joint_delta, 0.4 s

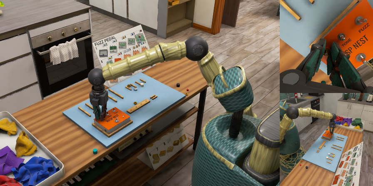R joints 147 -12 50 79 -19 -71 115, 636 295 82, 0 0 -100, -86 -51 0, 15. Torso joints 281. Base. Camera -418 999 1080, 60 -56 -57, -68 -73 0

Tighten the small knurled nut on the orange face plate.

R500501502501494499487515 B500500500
